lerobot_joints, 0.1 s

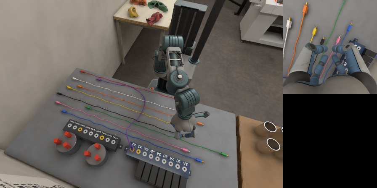R joints 13 -37 27 75 -26 66 64, 625 222 115, 8 22 -97, 96 -27 1, 25, tips 0 -22 158, 23 0 158, 0 22 157, -23 0 157. Torso joints 515. Base. Camera 929 117 806, -52 -22 -83, -42 91 2
{"j1.pos": 13.4, "j2.pos": -37.0, "j3.pos": 27.5, "j4.pos": 74.6, "j5.pos": -26.0, "j6.pos": 66.5, "j7.pos": 64.0, "grip.pos": 16, "thumb_x.pos": 0.0, "thumb_y.pos": -22.2, "thumb_z.pos": 157.6, "index_x.pos": 22.7, "index_y.pos": 0.0, "index_z.pos": 157.6, "middle_x.pos": 0.0, "middle_y.pos": 22.1, "middle_z.pos": 157.5, "ring_x.pos": -22.8, "ring_y.pos": 0.0, "ring_z.pos": 157.2, "t1.pos": 514.7, "forward.pos": 0.0, "left.pos": 0.0, "turn_left.pos": 0.0}

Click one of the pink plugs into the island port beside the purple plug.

{"j1.pos": 8.6, "j2.pos": -20.8, "j3.pos": 36.2, "j4.pos": 69.0, "j5.pos": -55.6, "j6.pos": 56.9, "j7.pos": 91.8, "grip.pos": 16, "thumb_x.pos": 0.0, "thumb_y.pos": -21.9, "thumb_z.pos": 157.6, "index_x.pos": 22.1, "index_y.pos": 0.0, "index_z.pos": 157.6, "middle_x.pos": 0.0, "middle_y.pos": 22.0, "middle_z.pos": 157.5, "ring_x.pos": -22.8, "ring_y.pos": 0.0, "ring_z.pos": 157.2, "t1.pos": 514.7, "forward.pos": -0.1, "left.pos": 0.0, "turn_left.pos": 0.0}
